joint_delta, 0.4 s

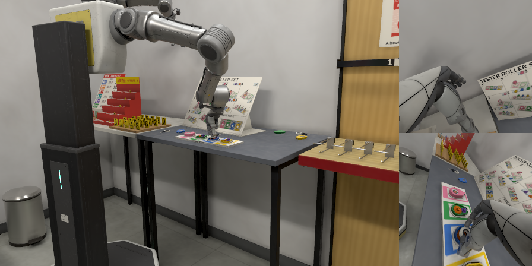R joints -13 78 -38 121 46 -20 2, 374 -409 883, 0 0 -100, 74 68 0, 12, tips 16 32 123, 18 71 124, 7 48 68, -11 46 61. L joints 114 37 -89 78 -95 72 -112, 675 -41 1347, 0 0 -100, -100 0 0, 104, tips 9 10 133, 25 -112 135, 7 -113 135, -11 -113 131. Torso joints 893. Base. Camera -953 -1142 1196, 84 51 -19, 51 -86 -3

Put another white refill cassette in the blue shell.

R504495493492502504493488t501506498i501493497m500500500r500500500 B500500500
